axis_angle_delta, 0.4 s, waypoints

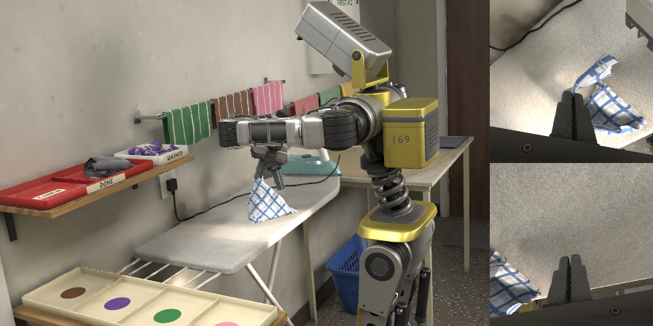R 473 -191 940, -20 0 -98, 0 -100 -1, 2. L 462 -35 1025, 50 3 -87, -64 -66 -39, 2. Base. Camera -519 1483 1513, 55 -80 -24, -84 -54 -10

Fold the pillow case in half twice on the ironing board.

right position: -0.1 0.0 0.0; rotation: -0.41 0.90 -0.12 0.7; gripper: 0.6
left position: 0.0 0.0 0.0; rotation: -0.78 0.02 0.63 4.3; gripper: 0.0
base: 0.0 0.0 0.0
